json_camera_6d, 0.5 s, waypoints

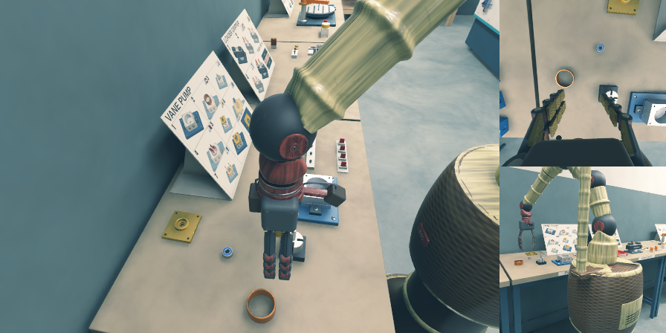R 53 157 535, 5 74 68, 11 -68 73, 76. Camera 613, -4 -74 -67
{"arm": {"position": [0.053, 0.157, 0.535], "rotation": [-0.993, -0.041, 0.113, 0.111, -0.675, 0.729], "gripper": 0.076}}

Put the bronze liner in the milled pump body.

{"arm": {"position": [0.021, 0.236, 0.528], "rotation": [-0.993, -0.046, 0.109, 0.111, -0.673, 0.731], "gripper": 0.076}}
